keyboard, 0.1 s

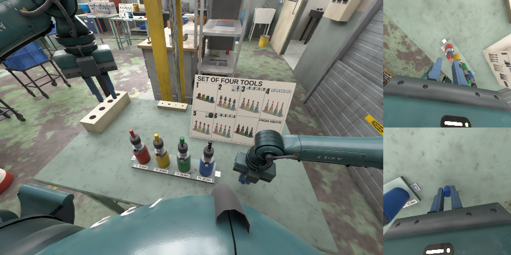R 192 481 205, 0 100 1, 93 0 -37, 16. L -247 217 339, 0 100 0, 88 0 47, 25. Base. Head 12 46. Camera 1313, 0 72 70, 100 0 0

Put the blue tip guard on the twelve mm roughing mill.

R> a10 r21 w4 x8
